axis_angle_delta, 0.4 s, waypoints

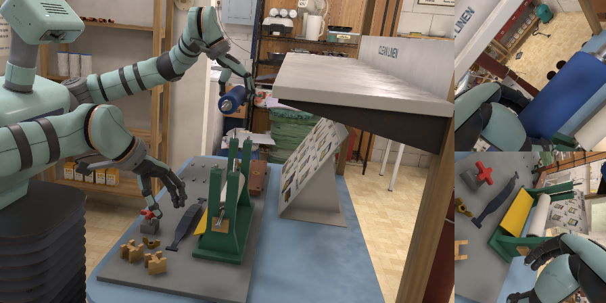R 549 -224 166, 47 -19 -86, 35 94 -1, 45, tips 13 10 104, 18 68 105, 3 68 105. L 616 91 327, -1 1 -100, -100 0 1, 36, tips 14 -13 104, 19 -61 105, 4 -62 105. Base. Camera 745 -881 504, -13 94 -30, 98 16 8

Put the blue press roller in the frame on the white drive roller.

right position: 0.0 -0.1 0.0; rotation: 0.26 -0.71 0.66 0.1; gripper: 4.5; thumb: 0.0 0.0 0.0; index: 0.0 0.0 0.0; middle: 0.0 0.0 0.0
left position: 2.3 -7.8 -2.6; rotation: -0.55 -0.82 -0.13 0.6; gripper: 2.1; thumb: 0.3 -3.0 -0.9; index: -0.1 1.9 -0.6; middle: 0.0 1.0 -0.3
base: 0.0 0.0 0.0
